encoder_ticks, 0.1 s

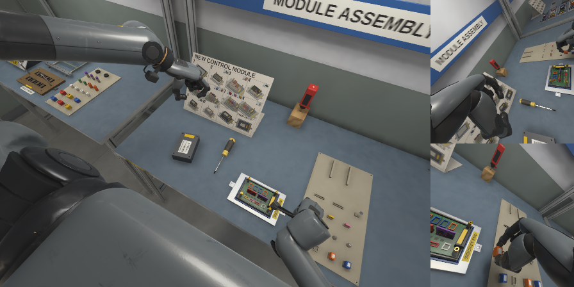R joints -7 32 -52 115 -20 -76 78, 393 -134 966, -5 0 -100, 95 -32 -4, 5, tips 15 31 124, 25 60 125, 6 45 63, -14 43 56. L joints 18 110 -30 126 110 -33 -16, 488 329 1224, 0 0 -100, -76 65 0, 16, tips 18 -24 108, 26 -69 109, 6 -44 75, -13 -40 67. Torso joints 906. Base. Head 29 56. Camera 113 35 1649, 49 27 -83, 48 -88 0
1966,2417,1459,3353,1817,1183,2938,5,15,31,124,25,60,125,6,45,63,-14,43,56,2257,3299,1706,3482,3303,1668,1871,16,18,-24,108,26,-69,109,6,-44,75,-13,-40,67,906,0,0,2048,2377,2682

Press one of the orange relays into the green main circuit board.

2027,2326,1422,3291,1798,1132,2948,0,22,52,116,23,38,115,6,45,63,-14,43,56,2257,3298,1706,3480,3304,1667,1869,16,18,-23,108,26,-69,110,6,-44,75,-13,-40,67,906,0,0,2048,2376,2682
